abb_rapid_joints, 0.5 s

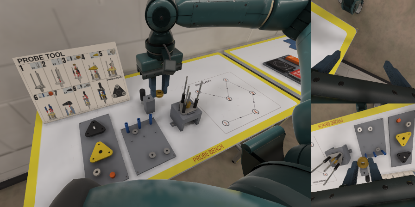R joints 112 50 -101 116 105 -89 65, 399 -189 1068, 0 0 -100, 1 100 0, 27. L joints 88 96 -94 136 -94 85 -123, 278 361 967, 0 -1 -100, -29 96 -1, 110. Torso joints 427. Base. Head -26 46. Camera 102 -35 1356, 63 -30 -72, -43 -90 0
T_ROB_R: MoveAbsJ [111.5,49.6,-101.4,115.6,104.8,-88.6,65.1], vmax, fine, tool0;
T_ROB_R: g_MoveTo 27.0;
T_ROB_L: MoveAbsJ [87.6,96.1,-94.1,136.1,-94.2,85.2,-123.0], vmax, fine, tool0;
T_ROB_L: g_MoveTo 110.0;
Set_torso [426.7];
Set_base [0.0,0.0,0.0];
Set_head [-25.8,45.7];

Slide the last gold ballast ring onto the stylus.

T_ROB_R: MoveAbsJ [112.6,62.3,-103.5,109.9,102.0,-92.8,47.4], vmax, fine, tool0;
T_ROB_R: g_MoveTo 0.4;
T_ROB_L: MoveAbsJ [87.9,96.2,-93.8,136.2,-93.9,85.5,-123.0], vmax, fine, tool0;
Set_torso [424.8];
